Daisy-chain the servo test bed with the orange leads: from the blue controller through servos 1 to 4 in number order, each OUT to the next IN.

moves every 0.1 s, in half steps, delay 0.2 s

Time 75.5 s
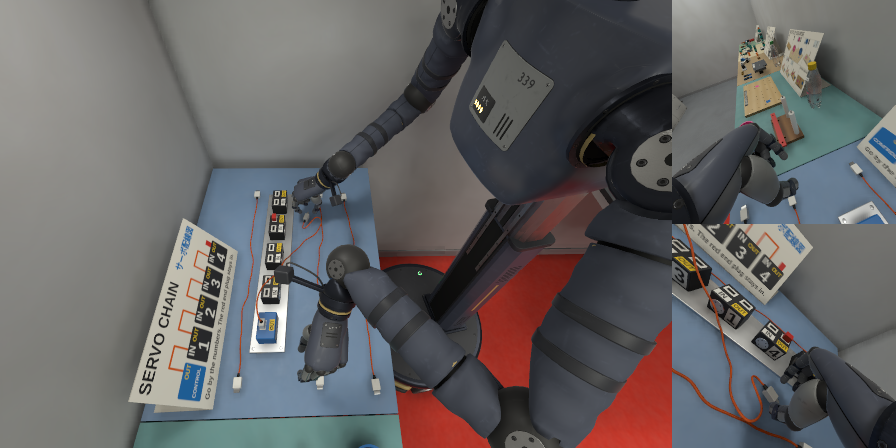C554 R481698406500600508400500498018t516524625i516570625m506543574r490540566l479539560e564629456 L487661285464593499497500600017t515476625i515431626m507457574r490460566l478461559e559614255

R499450496511508504500t500505499i500497499
R497438495519512504500t500503500i500498500
R496438493524514505500t500503499i500498499
R496452491526516506500t500506499i500494499m500500497r500501498l500500498
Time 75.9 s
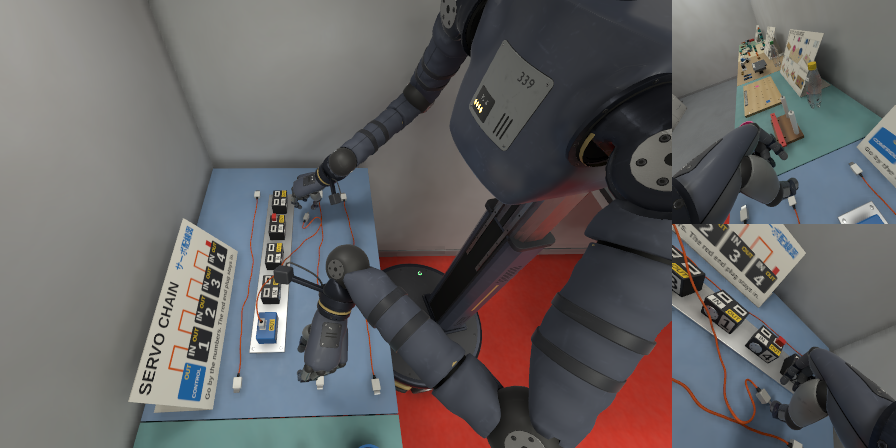C554 R481689406499599516400498503013t515528624i515567625m506543574r490540566l479539560e563629455 L487661285464593499497500600017t515476625i515431626m507457574r490460566l478461559e559614255

R495470489528518506500t500501500i500501500m500501500r500501500l501500500
R493484489528518504500t500503499i500498500m500500499r500500499l500500499
R494492491528516504500t500498501i500502501m500500502r500500501l500500501
R494506491528516506500t500497501
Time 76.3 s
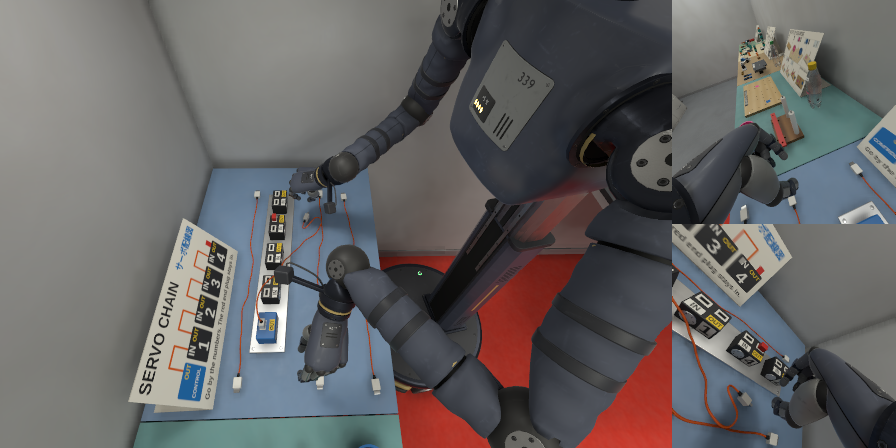C554 R480681404498594535402492515010t515531624i516566625m506544573r490540565l479539559e560634444 L487661285464593499497500600017t515476625i515431626m507457574r490460566l478461559e559614255

R494526491526516506500r500500501
R496554493522514505500e479510454
R499576494515510503500t500499500
R497566497509506502500
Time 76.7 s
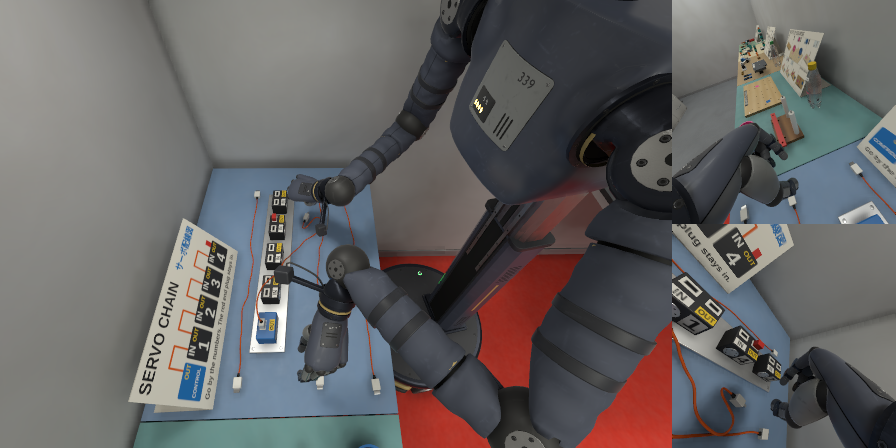C554 R479685403499586551404485524012t515528625i516567625m506543574r490540566l478539560e557637435 L487661285464593499497500600017t515476625i515431626m507457574r490460566l478461559e559614255

R500544498504502501500
R500522500
hold
hold
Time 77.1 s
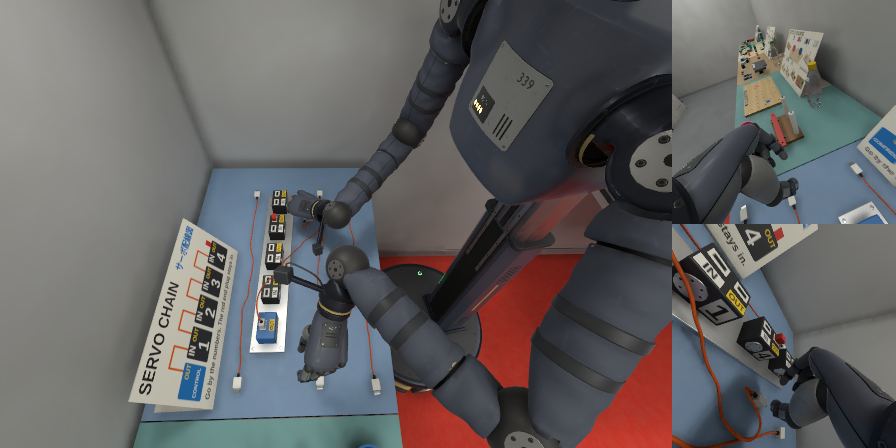C554 R478697403501582557405483527013t515528625i516566625m506543574r490540566l478539560e554638427 L487661285464593499497500600017t515476625i515431626m507457574r490460566l478461559e559614255

hold
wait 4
R504508507500504498500t500501500i500498500
R505516513497506497500t500505499i500497499m500500499l501500499
R504524516497506497500t500501500i500499500m500501500l501500500
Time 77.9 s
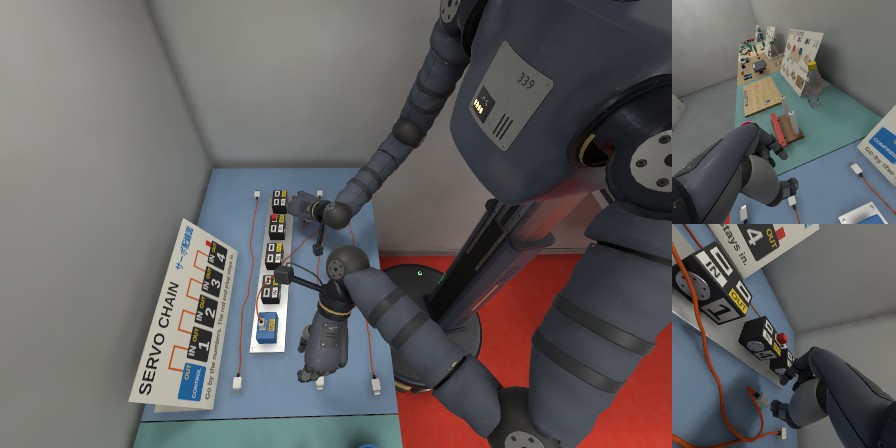C554 R478697403501583556405483527013t515527625i516566625m506543574r490540566l478539560e554638427 L487661285464593499497500600017t515476625i515431626m507457574r490460566l478461559e559614255

R503528514497506497500t500504499i500497499
R501530506t501507498i501494499m500500497r500500497l500500498
R500528500t500499500i499500500m500500501r499500500l499500500
R500522498i499502501m500500501r500500501l500500501
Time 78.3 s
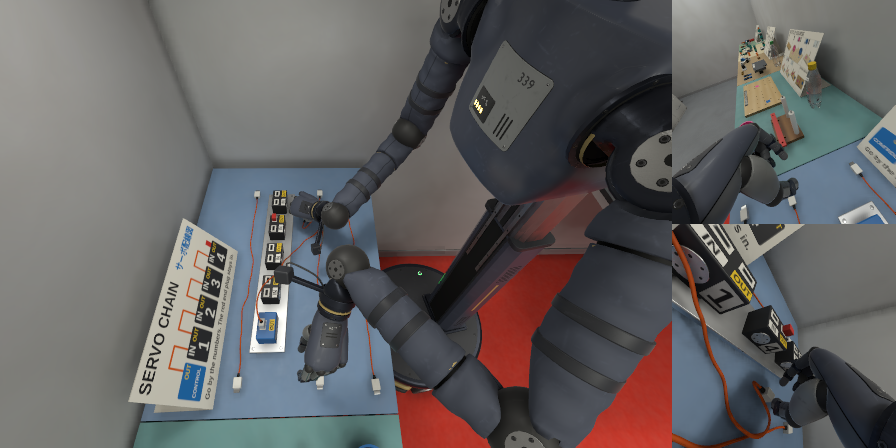C554 R480703406506584554406486532008t515531624i516564625m506544574r490540566l479539559e554638426 L487661285464593499497500600017t515476625i515431626m507457574r490460566l478461559e559614255

R499514496i499504501r500500502
hold
hold
hold
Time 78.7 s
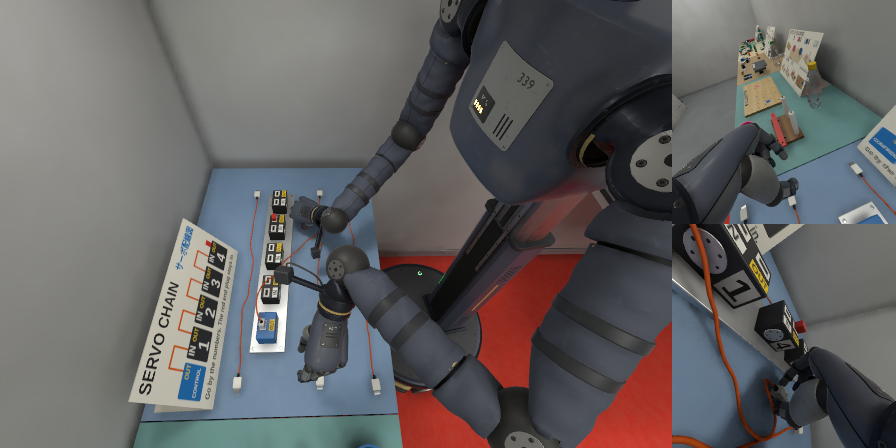C554 R479707406506584554406486532009t515530624i515565625m507544574r490540566l479539560e553638425 L487661285464593499497500600017t515476625i515431626m507457574r490460566l478461559e559614255

Rt501498500
Rt501498501
hold
hold
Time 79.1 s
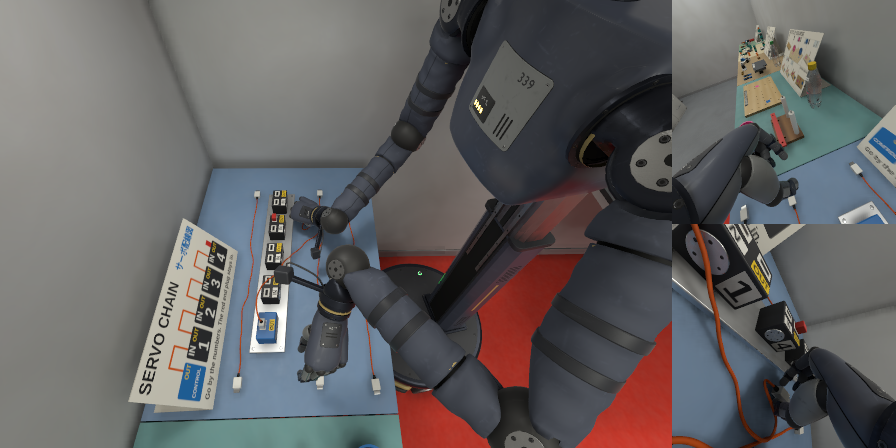C554 R479707406506584554406486532010t515529624i515565625m507544574r490540566l479539560e553638425 L487661285464593499497500600017t515476625i515431626m507457574r490460566l478461559e559614255

hold
hold
Rt501501500i500499500
Rt500505500i500496500
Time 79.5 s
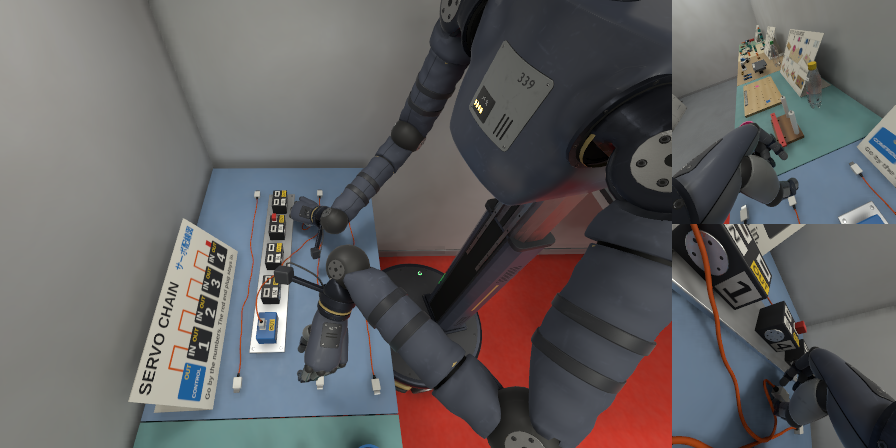C554 R479707406506584554406486532010t515529625i515565625m507544574r490540566l479539560e553638425 L487661285464593499497500600017t515476625i515431626m507457574r490460566l478461559e559614255

hold
Rt500505500i500495500
Rt500505500i500495500
Rt500505500
